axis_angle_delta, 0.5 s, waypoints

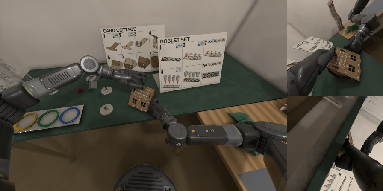R 506 -59 22, 95 -25 -21, 25 97 -3, 0, tips 33 78 96, 23 139 102, 5 40 64, -10 38 59, -22 37 55. L 523 84 91, 6 -34 -94, -16 93 -34, 0, tips 53 -100 82, 33 -102 125, 4 -104 125, -18 -144 98, -40 -122 87. Base. Head 3 40. Camera 162 5 473, 64 4 -77, 5 -100 -1

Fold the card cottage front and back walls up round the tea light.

right position: -2.4 -1.6 0.0; rotation: -0.48 0.00 -0.88 0.6; thumb: 0.1 0.1 0.0; index: -0.1 -0.1 0.1; middle: 0.0 0.0 0.0; ring: 0.0 0.0 0.0; little: 0.0 0.0 0.0
left position: -0.1 0.0 -0.4; rotation: 0.90 0.40 -0.15 1.9; thumb: 0.0 -0.1 0.0; index: -0.2 0.1 0.1; middle: 0.2 0.6 0.1; ring: 0.0 0.0 0.0; little: -0.1 -0.1 -0.2
base: 0.0 0.0 0.0
